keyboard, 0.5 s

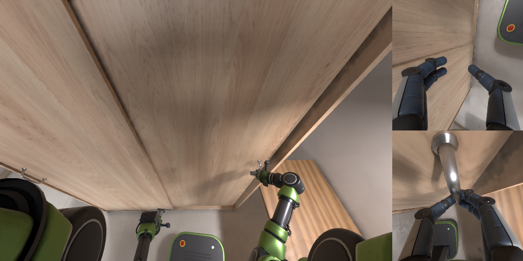R 368 798 358, 6 83 56, 100 0 -10, 0, tips 0 -9 145, 12 2 145, -12 9 146. L -221 1025 167, 5 87 50, -9 50 -86, 40, tips 0 29 146, 12 -28 147, -12 -28 147. Base. Head 6 49. Camera 1847, 0 75 66, 100 0 0

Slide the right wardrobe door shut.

R> d10 r1 L> x1
